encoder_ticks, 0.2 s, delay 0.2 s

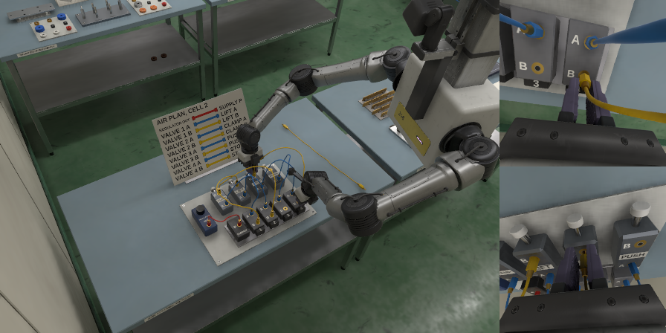R joints 56 36 -80 68 83 -67 -79, 567 -248 80, -7 23 -97, -96 -29 0, 14. L joints 74 9 -120 94 61 -47 26, 414 -48 80, 7 -23 -97, -96 -29 0, 14. Torso joints 534. Base. Camera 937 839 1422, -21 -62 -76, -96 26 4
2686,2457,1139,2820,2988,1285,1149,14,2887,2156,678,3116,2748,1516,2346,14,534,0,0,2048

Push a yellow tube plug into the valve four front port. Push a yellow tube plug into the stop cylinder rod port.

2684,2457,1139,2820,2988,1286,1149,12,2886,2157,679,3117,2745,1517,2347,12,534,0,0,2048
